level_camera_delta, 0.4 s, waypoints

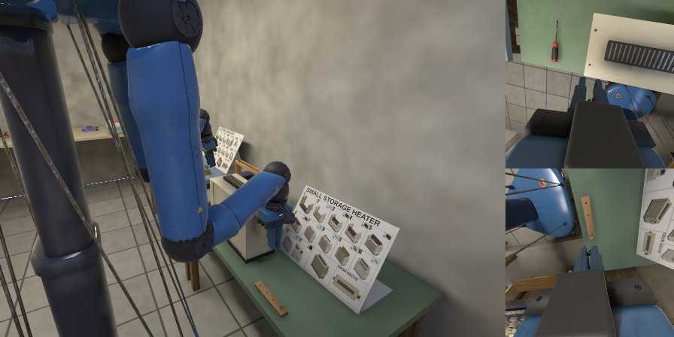R 67 477 697, 0 100 1, 85 0 52, 8. L -189 369 1161, 12 96 27, 51 17 -84, 17. Base. Camera 708, 0 32 95, 100 0 0

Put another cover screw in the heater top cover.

R498499502500500499492 L497502503500500500500 B487552499
